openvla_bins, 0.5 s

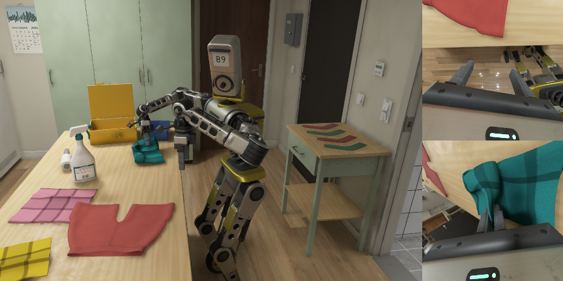R -351 22 1767, 20 93 -31, -25 35 90, 8. L -101 79 1205, -1 93 38, 12 -37 92, 80. Base. Camera 746, 1 -93 -37

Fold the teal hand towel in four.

125 125 138 132 131 130 14 128 128 128 128 128 128 185 128 128 128
